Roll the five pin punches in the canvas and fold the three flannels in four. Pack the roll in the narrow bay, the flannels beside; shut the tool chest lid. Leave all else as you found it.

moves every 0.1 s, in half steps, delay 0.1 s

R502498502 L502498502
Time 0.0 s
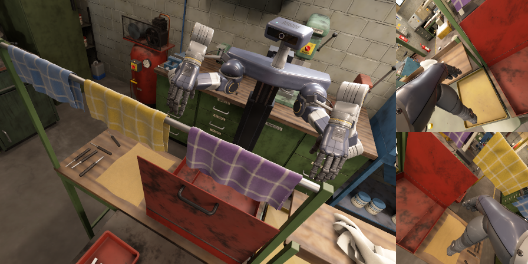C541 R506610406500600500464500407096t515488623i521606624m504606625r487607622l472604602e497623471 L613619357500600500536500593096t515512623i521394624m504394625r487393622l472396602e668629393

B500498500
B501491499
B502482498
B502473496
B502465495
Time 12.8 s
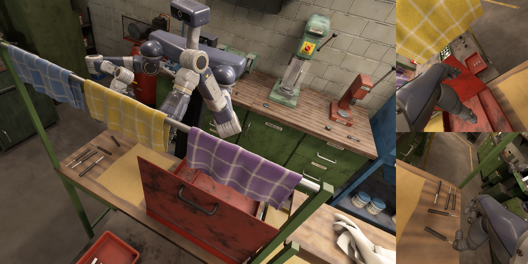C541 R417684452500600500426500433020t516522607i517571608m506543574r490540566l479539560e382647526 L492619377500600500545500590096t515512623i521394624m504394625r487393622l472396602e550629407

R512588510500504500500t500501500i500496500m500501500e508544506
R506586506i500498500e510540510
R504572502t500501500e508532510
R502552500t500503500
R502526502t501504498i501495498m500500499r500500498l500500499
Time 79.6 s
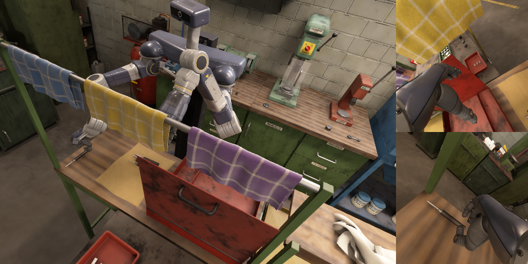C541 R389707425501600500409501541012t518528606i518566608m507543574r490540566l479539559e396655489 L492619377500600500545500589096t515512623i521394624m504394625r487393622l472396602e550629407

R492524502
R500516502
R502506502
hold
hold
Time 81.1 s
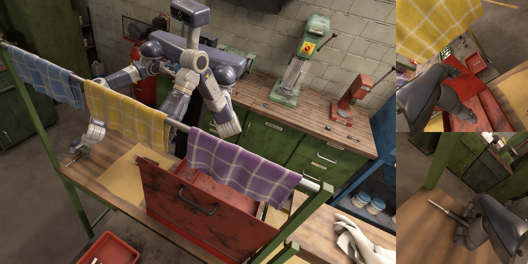C541 R387719425500600500410500544011t518528606i518565608m507543574r490540566l479539559e398660489 L492619377500600500545500589096t515512623i521394624m504394625r487393622l472396602e550629407

Rt499504500i500496500
Rt499505500i500495500
hold
Rt500503500i500495500
Rt500497500i500495500
Rt501497500i500500501
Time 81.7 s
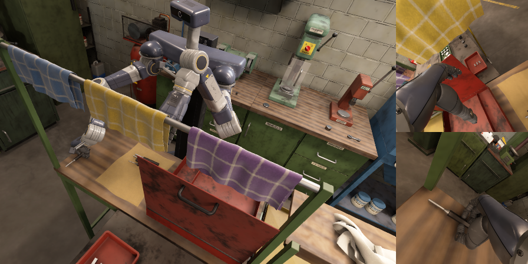C541 R387719425500600500410500544004t517532607i518559608m507543574r490540566l479539559e398660489 L492619377500600500545500589096t515512623i521394624m504394625r487393622l472396602e550629407

Rt501501499i500499499
Rt501504498i501498498m500500497r500500497l500500497
Rl501500497
Rt500503499i501496499m500500497r500500497
R500492502m500500497r500500497l501501498
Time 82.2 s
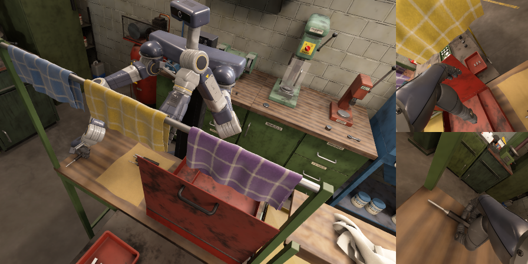C541 R387720425500600500410500544003t518533606i519558607m507544571r490540563l479539556e398660489 L492619377500600500545500589096t515512623i521394624m504394625r487393622l472396602e550629407

R500484502i500496499m500500497l500500498
R500480502t500503499m500500497r500500497l500500498
R500480502t500504499i500496499m500500497r500501497l500501498
R502478502
R502478500i501496498m500501498l500501499
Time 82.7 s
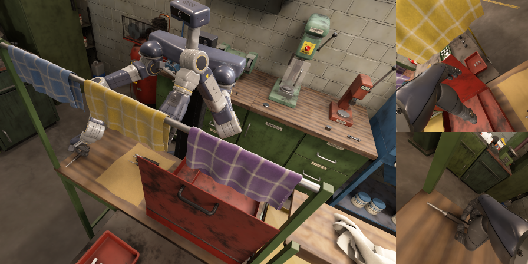C541 R387715425500600500410500544002t518534607i518557608m507544566r490541559l479541553e397658489 L492619377500600500545500589096t515512623i521394624m504394625r487393622l472396602e550629407

R502478500
R502480502i501495498m500501499r500501499
hold
R500496502
hold
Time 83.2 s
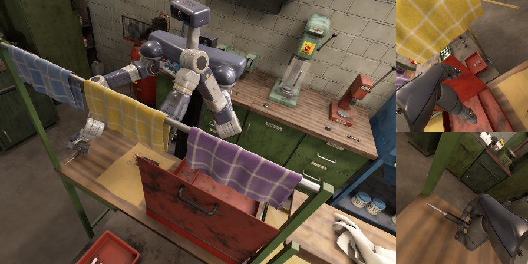C541 R387712425500600500410500544002t518533607i519556609m507545565r490542558l478541553e396657489 L492619377500600500545500589096t515512623i521394624m504394625r487393622l472396602e550629407

hold
R514496501500492500500e498494500
R530496503500484500500e498494502
R544496502500476500500e498500504
R554496504500468500500e498504504
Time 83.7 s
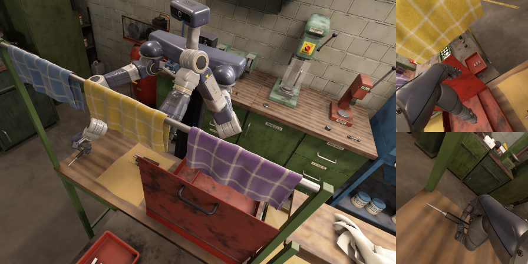C541 R392711424500600500406500534002t518533607i519556609m507545565r490542558l478541553e396656490 L492619377500600500545500589096t515512623i521394624m504394625r487393622l472396602e550629407

R560496502500466500500e498502504
R562496502500466500500
R562496502500464500500
R560494502500464498500
R560496502500466498500e502496494
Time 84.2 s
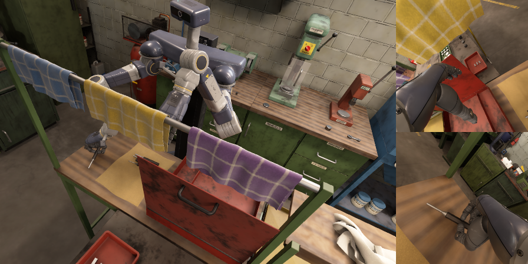C541 R409710424500600500400500501002t518533607i519556609m507545565r490542558l478541553e396657491 L492619377500600500545500589096t515512623i521394624m504394625r487393622l472396602e550629407

R562496502500466500500e504494490
R562494502500466500500e506494490
R560494502500466500500e506496490
R560496502500464498500e506496490
R560496502500464498500e506496490
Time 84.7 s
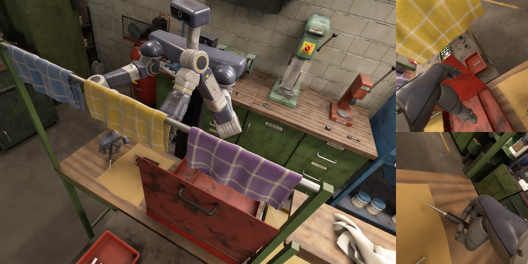C541 R426710424500600500405500468002t518533607i519556609m507545565r490542558l478541553e397656488 L492619377500600500545500590096t515512623i521394624m504394625r487393622l472396602e550629407

R562496502500466500500e507496486
R562496502500466500500e509496486
R560496500500466500500e509496486
R558496500500466500500e509494486
R560496502500464498500e509494486
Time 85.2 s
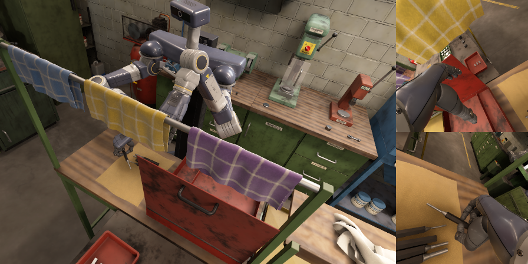C541 R442709424500600500420500439002t518533607i519556609m507545565r490542558l478541553e399654484 L492619377500600500545500589096t515512623i521394624m504394625r487393622l472396602e550629407

R560494502498464498500e509494486
R560496502498466500500e511496484
R560496502500466500500e513494483
R560496502500466500500e513494483
R558498504500466498500e513496485
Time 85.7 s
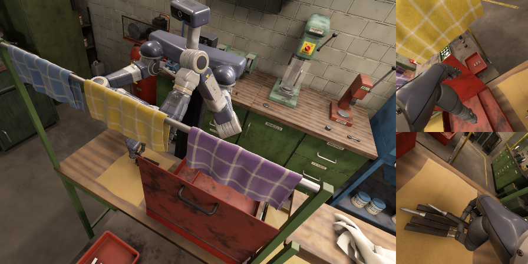C541 R459708424500600500445500417002t518533607i519556609m507545565r490542558l478541553e403653479 L492619377500600500545500589096t515512623i521394624m504394625r487393622l472396602e550629407

R546504504500472498500
R532510503500480500500
R518518501500490500500
R506524502
R500520502
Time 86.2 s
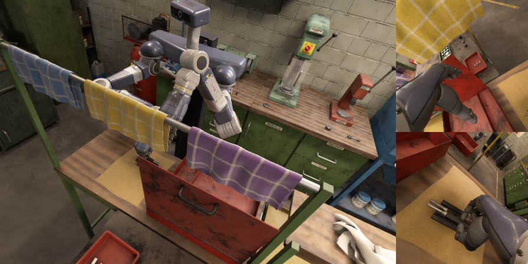C541 R467713424500600501459501409002t518533607i519556609m507545565r490542558l478541553e405655478 L492619377500600500545500589096t515512623i521394624m504394625r487393622l472396602e550629407

R498514502
R500510502
R500506502
hold
hold
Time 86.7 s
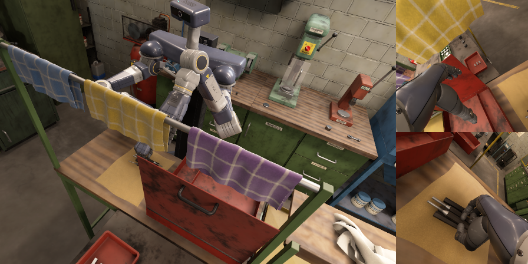C541 R467715424500600500459501409002t518533607i519556608m507545565r490542558l478541553e405656478 L492619377500600500545500589096t515512623i521394624m504394625r487393622l472396602e550629407

hold
Rt500502499i500498498
Rt501500500i500499500
Rt500498500i500502500
Rt500497500i500503500
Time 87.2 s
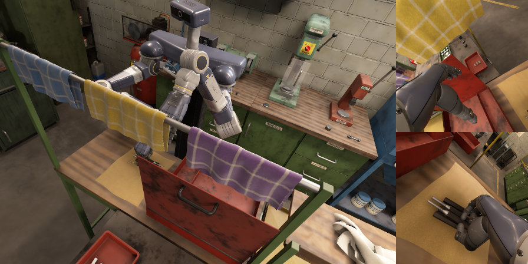C541 R467715424500600500459500409003t518533607i518557609m507545565r490542558l478541553e405656478 L492619377500600500545500589096t515512623i521394624m504394625r487393622l472396602e550629407

Rt500496500i500504500
R500500502i499506500m500499503r500500502l500500502
Rt499500500m500499505l500500503
Rm500499507r500497504l500500503
Rm499500506r500497504
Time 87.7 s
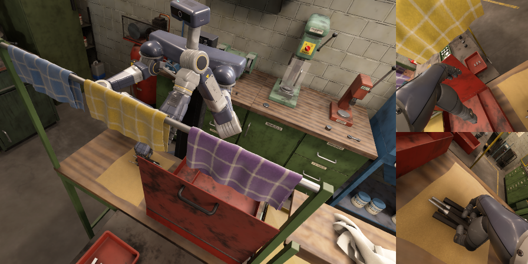C541 R467715424500600500459500409009t517530607i518564608m507544570r490541560l478541555e405656478 L492619377500600500545500589096t515512623i521394624m504394625r487393622l472396602e550629407

Rt500501499i500500499l500500502
Rr500500502
Rm500500501r500500502
Rl500500501
Rr500501502l501498502
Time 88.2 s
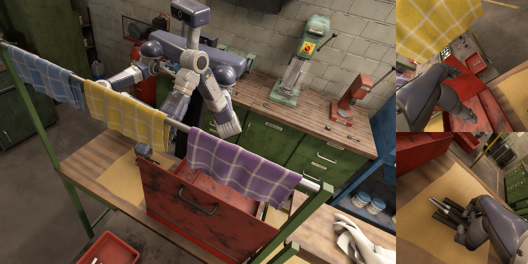C541 R467715424500600500459501409008t517531606i518564608m506543574r490539564l478541557e405656478 L492619377500600500545500589096t515512623i521394624m504394625r487393622l472396602e550629407

Rt500499500
R500492502
R500484502t500497500i500502500
R500474504e496482496
R500468506t500497500i500503500
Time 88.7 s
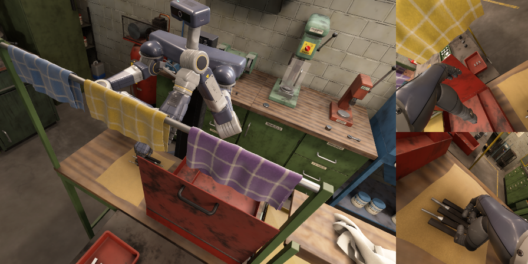C541 R467712424500600500458500409011t517528606i518566608m506544574r490540566l479539559e405654478 L492619377500600500545500590096t515512623i521394624m504394625r487393622l472396602e550629407

R495466516500494500500t499495500i499505500
R485468531500490500500t500497500i500503500
R476476551500484500500t499492501i499509500
R469486567500478500500t499497501i499503500e446482564
R463490573500476500500t498491503i498509503e441478578
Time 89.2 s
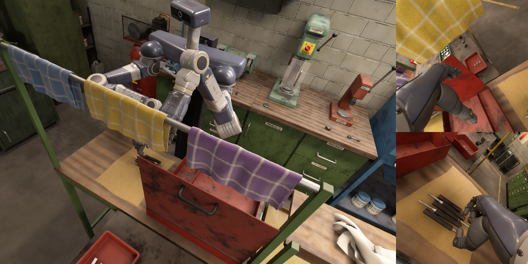C541 R462705434500600500470500405023t516521607i517574608m506544574r490540566l479539559e396650487 L492619377500600500545500589096t515512623i521394624m504394625r487393622l472396602e550629407

R463490573500476500500t499496501i499503501e443476586
R470492563500480500500t499492505i499509507
R480492545500484500500t499492509i499508509
R491494524t500493508i500506507
R498498510t499496504
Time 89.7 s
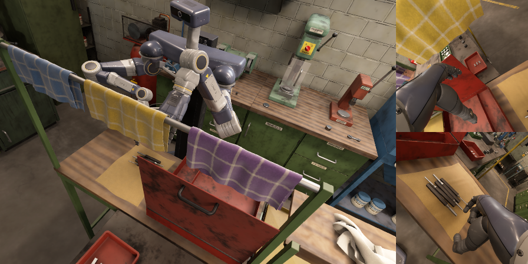C541 R455703448500600500486500401040t515509616i515585618m506544574r490540566l479539559e386645505 L492619377500600500545500589096t515512623i521394624m504394625r487393622l472396602e550629407

hold
Rt500499500
Rt501500500
Rt501499501i500502502m500500503
Rt501494505i502508506m499502518
Rt499487506i504512506m499518538
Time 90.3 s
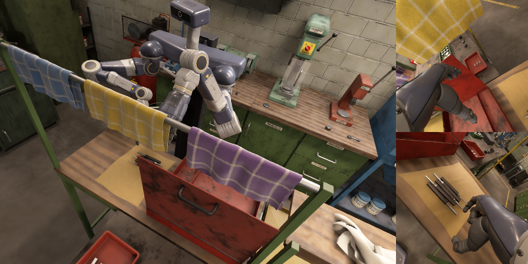C541 R455703448500600500486500401043t515507618i515587620m506543576r490540566l479539559e386645505 L492619377500600500545500589096t515512623i521394624m504394625r487393622l472396602e550629407

Rt498485504i505513504m500551545
Rt500488501i506511500m501554531
Rt503494500m501535510
Rt501496499m501519500
Rt500498500
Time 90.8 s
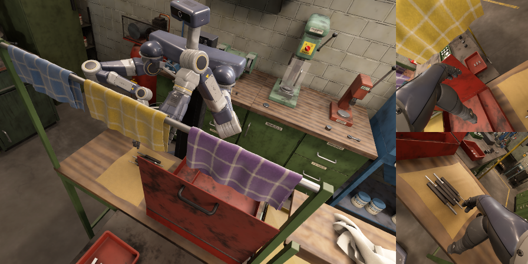C541 R455703448500600500486500401096t516490623i523605624m506598626r490540566l479539559e386645505 L492619377500600500545500589096t515512623i521394624m504394625r487393622l472396602e550629407

Ri501501500
Rm500502500
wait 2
Lr500501500
Li501500500m501500500r500518501l500505503
Li502500500r500547490l503533506
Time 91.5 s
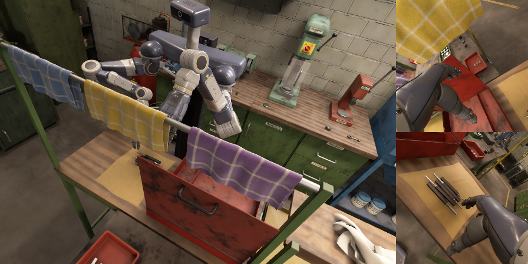C541 R455703448500600500486500401096t515488623i524606624m506606625r490540566l479539559e386645505 L492619377500600500545500589096t515512623i521394624m504394625r487394622l472396602e550629407

Li502500500m502500500r502562461l507560489
Lr503543450l507556460
Lr502517459l502528455
Ll500503472
Lr500500494l501499492
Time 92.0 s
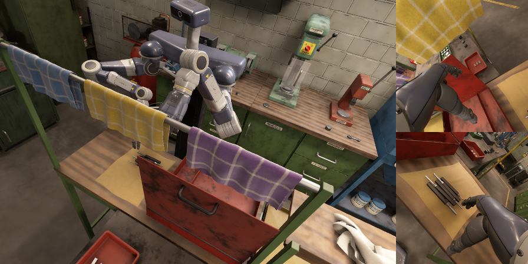C541 R455703448500600500486500401096t515488623i524606624m506606625r490540566l479539559e386645505 L492619377500600500545500590096t515512623i523394624m506394625r490460570l478462566e550629407

Rt500502500i500498501m500498500 L500502504t500498501i500502501m500502500r500500497l501500496
L500516512500502500500t500495501i500504501
R500500500t500502501i500494501m500497500 L501534524500506500500t500498501i500505501m500502500e524524499
R498500500t500506501i500496501m500499500 L501556538500510500500t500494502i500502501m500502501e550528500
R498502500t500513503i500495502m500495501r500501499l500500499 L504574550500512500500t500485503i500506502m500507501r500499498l500500498e566532505
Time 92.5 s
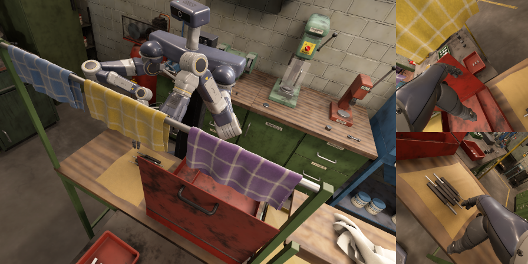C541 R455703448500600500486500401096t515490624i524601625m506604625r490540566l479539559e386645505 L492624380500600500547500588096t515509624i523399625m506396625r490460566l479461560e555634407

Rt500506500i500495500m500495500r500501500l500500501 L502582556500514500500t500494500i501505500m500504500r500499500l500500499e570530509
R500502500t500503500i500492500m500492500l500500501 L502582556500514500500t500496499i501506499m500506499e573520515
Ri500494499m500496500r500500501 L500582556502514502500t500503498i500505498l500500501e569514517
R498502500t499503500i500496500m500493500 L500584558502514502500t500499499i500503499m500507500r500500501e553528518
Ri500497500m500495500 L500584558502514500500t500496500i500505500e531548515
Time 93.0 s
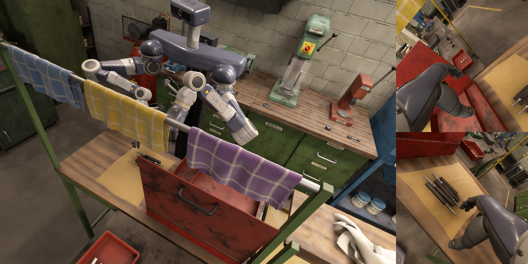C541 R454704448500600500485500401079t515500625i524592626m506595626r490540566l479539560e386645506 L492650396500600500559500581079t515500624i524408625m506405625r490459566l478461560e574641411

R498502498t500506500i500493500m500493500 L498578556500514500500t500492500i500506500m500508500
Rt500508500i500497500m500498500 L500584556500514500500t500494500i500506500m500510500
R498502500t500509500i500498500m500495499r500500498l500500498 L500584556500512500500t500493500i500506500m500507500
R498502500t500499500i500499500m500498500r500499500l501500500 L500584558500512500500i500506500m500505500e519558523
R500502500t500505500i500490500m500490500 L502582556500514500500t500493500i500506500m500505500e521556527
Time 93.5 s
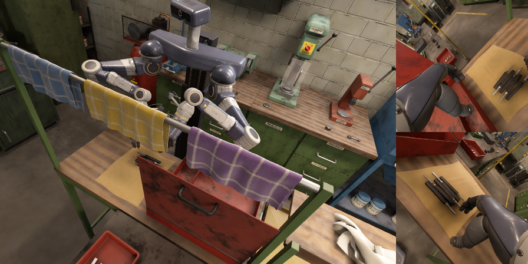C541 R454705447500600500486500401063t515509625i524587626m506587625r490540565l479539559e386645506 L492673411500600500569500572058t515490624i524417625m506417625r490460566l478461560e579657417

R500504500t500509499i500489499m500488500r500500501l500500501 L502580550500514500500t500491500i500505500m500505500e521556531
R500506500t500509500i500489500m500488500 L502580544502510500500t500494500i500505500m500505500e521554535
R498508500t500509500m500495500 L503574532502506500500i500505500m500505500e521548535
R500510502t500503500i500495500m500495500 L505566522t499497500i500505500m500505500e519542533
R500512502t500503500 L505564516t499497500i500505500m500505500e519536535
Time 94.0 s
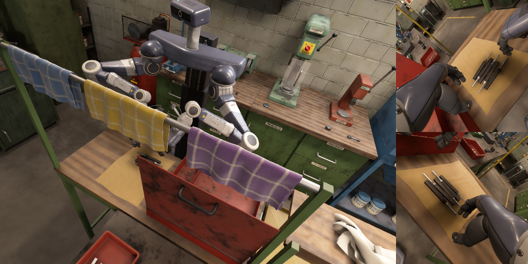C541 R453707447500600500485500401040t515519625i524573626m506574625r490540566l479539560e386647506 L492692421500600500575500567043t515483624i524425625m506424625r490460566l478461560e585671426

R500512502t500504500i500496500m500495500 L507564514t500496500i500504500m500505500e521532537
R500514502t500505500i500497500 L507562514t500496500i500504500m500505500e521530535
R500514502t500503500i500499500m500499500 L504558512t500496500i500503500e517526531
R500510500t501510498i499494499m500495499r500500498l500501498 L504538508t500498500i500501500
R500506500t500502500i500499500m500499500r499500500l501500500 L502518506t501488498i499505499m500506498r500500498l501500498
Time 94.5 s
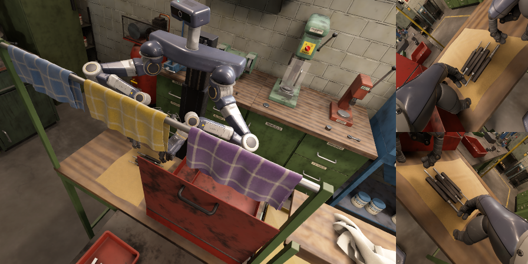C541 R453710447500600500486500401030t515524625i524569625m506569625r490540566l478539560e386649507 L494709424500600501575500567031t515477624i524431625m506431625r490460566l478461560e590678434

R502504502 L502510504t500498500i500501500m500502500r500501500l501500500
R502504504r500500501l500500501 L502508502t501491498i500505499m500504499r500500498l500500499
R502504502i500501500 L502506502t499504501i501498501m500497501r500500501l500500501
R500506502 L502508502
R500508502 L502508502
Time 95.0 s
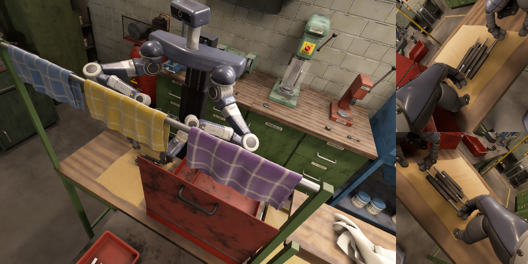C541 R453712447500600500486500401027t515526625i524568625m506568625r490540566l478539560e386650507 L494712425500600500575500567023t515471624i524433625m506433625r490460565l479461559e590679436

R500508502 L500508502t500502500i500499500
R500506502 L500506502
R500504502 L500504502
hold
hold
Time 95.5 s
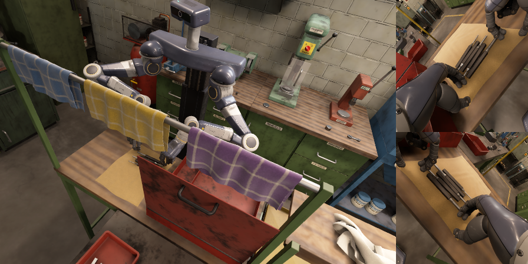C541 R453714447500600500486500401028t515526625i523568625m506568625r490540566l478539560e386651507 L494714425500600500574500567028t515475624i524432625m506432625r490460566l479461560e591679437

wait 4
L500498502
hold
hold
R500502502 L502502504
R500504502 L504506506
R502504502 L502506504
hold
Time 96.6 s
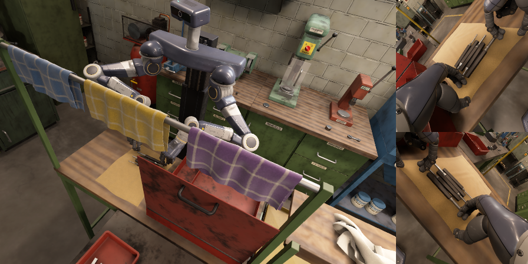C541 R453714447500600500486500401028t515526625i523568625m506568625r490540566l478539560e386652507 L494715425500600500575500567028t515475624i524432625m506432625r490460566l479461560e591679437

hold
hold
R500502502 L502502500
R500504502 L502504500
hold
hold
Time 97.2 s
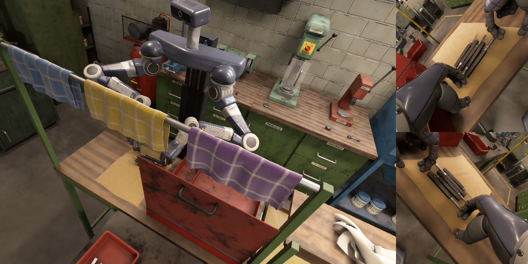C541 R453715447500600500486500401027t515526624i523568625m506568625r490540566l478539560e386652507 L494715425500600500575500567028t515475624i524432625m506432625r490460566l479461560e591680438

Rt500499500 Lm501500500
hold
Rt500501500
R500504500t500508498i500497499m500497499r500500499l501500499 L500502500t501492499i499504499m500504499r500500499l500500499
R500504498t501516496i499493498m500493498r500500497l501500497 L498504500t501484496i499508498m499508497r500500497l501500497
R500502496t502522494i499490498m500490497 L498502498t502479493i499511497m499510496
Ri499492498r500500497l501500497 L498502498t501484495i499510498m499508498r500500497l501499497
R502500500t501509497i499493499m500495498r500500497 L498500500r500500497l501500497
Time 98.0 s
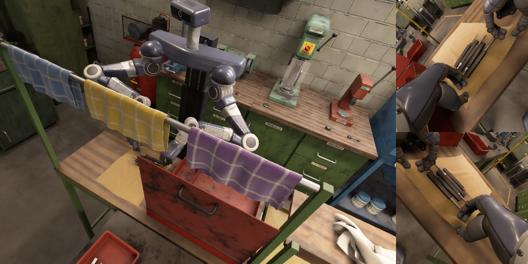C541 R453715446500600500485500401002t516543620i523560624m506560623r490540563l479539557e386652507 L494715424500600500574500567001t517457619i523441623m506441622r490460563l479461557e591680437

R502500500t500505499i500495499m500496499r500500497l500500498 L498498502t500499501i500502500r500500497l500500498
R500500498t500505498i500494499m500495499r500500497l500500498 L498498500t498512505i501498502m501498503r500500504l500501504
R500500498t500506498r500500497l500500498 L498500498t499511505i501496502m501496503
R500500498t500508497i499494498m499495499l500501498 L498500498t500500501i500500501m500501500r500499502l500500502
R500500498i499493498r500501498l500501498 L498500498t500499501i500501501m500503501r500500501l500499501
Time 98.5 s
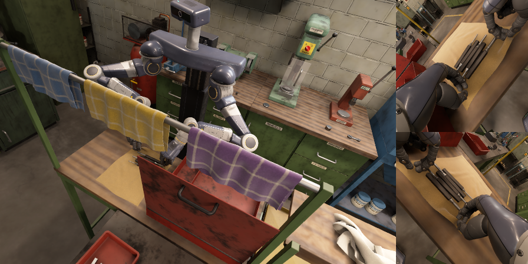C541 R453715445500600500485500401000t517545620i523558624m506556623r490540559l479540554e387652506 L493715424500600500575500567006t515463623i523442624m506441624r490460565l479461559e590680437

R500500498m500495498l500501498 L498502498t500499501
R500500498t501509497r500501498 L498502500t499500502i501502501m500502501l500500501
Ri499493498r500501499l500501499 Lt499498501i501502501m500504501
Rm500495498 Lt500497500i500503500m500504500
Rt500510496i498492497r499502499 L500504500t500495500i500505500m500505500
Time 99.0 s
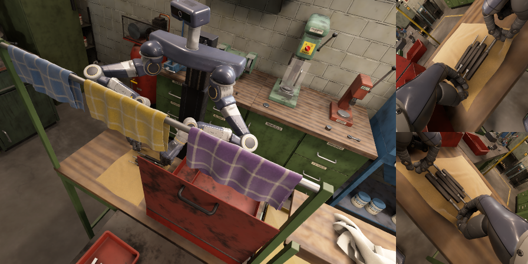C541 R453715445500600500485500401000t517546621i524557624m506555623r490541557l478541551e387652506 L492715424500600500575500567000t515460625i524446625m506447625r490460566l479461560e589680436

Lt500494500i500505500m500505500
Ri498491497m499494498 Li500505500m500505500
Lt500493498i499503499m500503499
Ri499491497 Lt501483494i497508497m499508496r500499498l500500498
Rt501511495 Lt502475490i496511495m499511494r500500497l501500497
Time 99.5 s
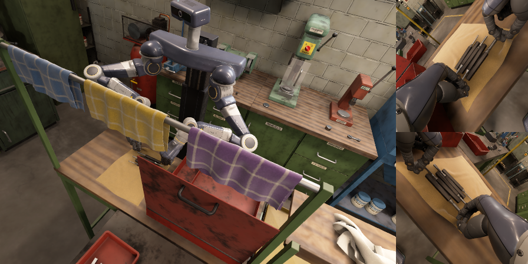C541 R453715444500600500486500401000t516545621i523557625m506554623r490543556l478542551e387652506 L492715424500600500575500567000t515459626i524450625m506452626r490460566l479461559e589680436

Lt503474490i496513495m499511494
Lr500500497l501499497
Lr500500497
Ll500500498
Rt500510496 Lt503479491i497512495m501507496r500500498l500500498
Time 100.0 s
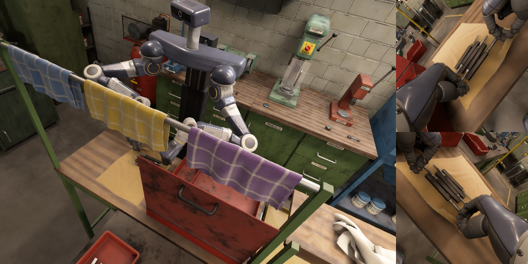C541 R453715444500600500485500401000t517545621i524557625m506554623r490543556l478542551e387652506 L492715423500600500575500567000t514453624i524450626m504456624r491460561l479460555e589680436

R500500502 L502500502t502488495i498506498m502502498r499500501l500500501
R500496502t500509497i498493498m500496498 L502498502t501499498i499500499m501497500r499499504l500500504
R500492502t500503499i499496499m500499499r500499502l500500501e498488496 L500494504t499510499i498490500m501484502r500500504l500501503
R500490504t499491502i500503500m500506501r500499504l501498505 L502490504t499505500i499499499m500493501r500500502l500500502
R500490508502498500500t498481503i500510501m501513502r500498508l501497506 L508488506500500498500t499512501i500492499m501487502r500500502l500500502
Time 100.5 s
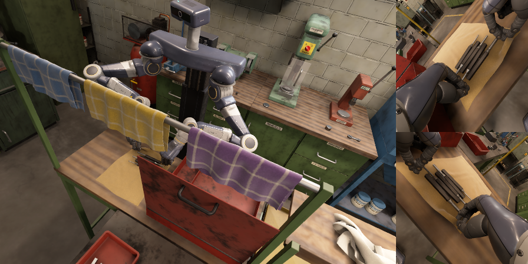C541 R453714445500600500486500401000t516544622i523557625m506555624r490542558l478541553e386650506 L493714424500600500574499567000t516459624i524446626m506445625r490460564l479461557e589680436

R501490514506500500500t498485503i500507501m501509502l501498506 L512488508502500496500t499507501i500496500m500496500r500500502
R501490520508500500500t499484501i500511500m500512501r500499504 L516490509504500496500t500513500i500487500m500488500r500500502
R501492522508500500500t500495500i500503500m500503500r500500502 L518492509506500494500t500504500i500496500m500496500
R499494518506500498500t500490500i500510500m500510500r500500502l500500501 L516492507t500510500i500490500m500490500
R499496514504500498500t500488500i500512500m500511500 L510494508504500498500t500515500i500485500m500485500
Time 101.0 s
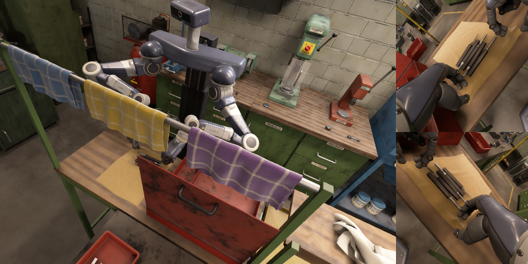C541 R453712449501600506486506401029t515525624i523569626m506569625r490540565l479539559e385648507 L496712425504600504574494567019t515470624i524436625m506436625r490460566l478461559e591678435

L506498504502500498500t500516500i500484500m500485500
hold
hold
Lm500499500
hold
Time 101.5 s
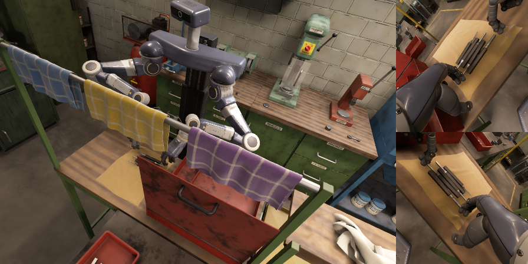C541 R453712450502600507486507401052t515513624i523580625m506580626r490540566l479539559e385647508 L497711426505600505574493567052t515487625i524420625m506420625r490460566l478461559e591678435

R500498498 L500498500 B499500500
R498498496 L498498496 B497500500
R496500492 L496500492 B495500500
R496500490 L496500490e496492490 B493500500
R494498488 L494498488 B492500500
R491498484 L491498484 B490500500
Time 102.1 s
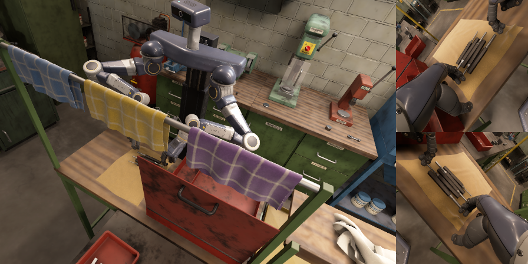C541 R453712450502600507486507401052t515513624i523580625m506580626r490540566l479539559e386647510 L498712425506600504574493567052t515487624i524420625m506420625r490460566l478461559e591676436

R489500480 L489500480 B489500500
R489500478e502490492 L489498478 B487500500
R489498478 L489498478 B486500500
R489498476 L489498476 B485500500
R487498474 L487498474 B485500500
